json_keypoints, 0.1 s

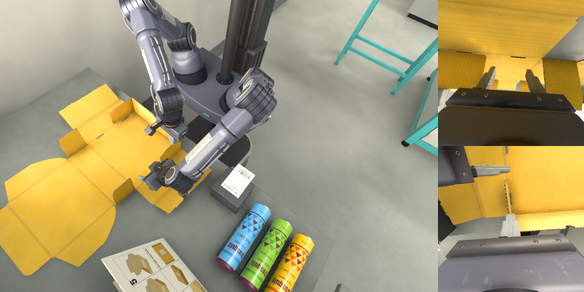R 423 96 99, 0 0 -100, -2 -100 -1, 0. L 555 103 50, -1 -70 -72, 100 -1 0, 66. Base. Camera 784 490 927, -47 -26 -84, -62 78 11
{"right": {"points": [422.8, 95.8, 218.8, 423.3, 106.4, 98.8, 422.9, 86.4, 98.7]}, "left": {"points": [555.9, 186.6, 135.5, 597.6, 102.2, 49.6, 511.9, 103.5, 49.6]}, "base": [0.0, 0.0, 0.000]}

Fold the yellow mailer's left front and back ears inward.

{"right": {"points": [420.9, 95.7, 209.8, 420.8, 105.6, 89.8, 420.4, 85.3, 89.8]}, "left": {"points": [570.2, 217.6, 146.9, 618.5, 119.9, 76.0, 517.9, 121.4, 76.7]}, "base": [-0.1, 0.0, 0.000]}
